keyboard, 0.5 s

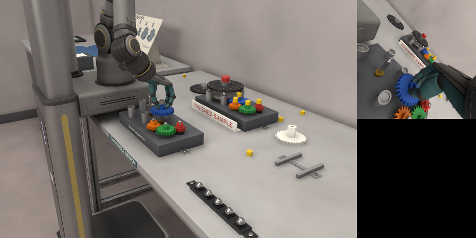R -51 354 931, 3 100 0, 87 -2 49, 12, tips 13 28 104, 18 53 105, 4 51 105. Base. Camera 457, 0 40 92, 100 0 0

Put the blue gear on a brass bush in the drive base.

> a2 x12
